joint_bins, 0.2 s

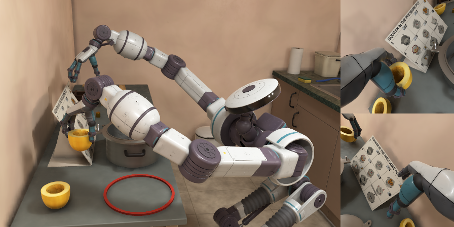R joints 14 121 46 60 122 -80 -20, 780 -639 309, 0 0 -100, 97 26 0, 119, tips 21 -14 152, 30 130 154, 6 130 155. L joints 144 9 -67 62 85 -80 3, 914 -152 201, 1 0 -100, -63 78 0, 87, tips 21 -7 153, 34 -115 155, 9 -114 154. Torso joints 156. Base. Camera 1144 1121 762, -41 -84 -34, -90 43 4

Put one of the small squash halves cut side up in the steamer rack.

128 128 129 127 127 127 128 255 128 128 128 128 128 128 128 128 128 133 131 129 146 132 124 144 155 128 128 128 128 128 128 128 128 128 127 128 128 128
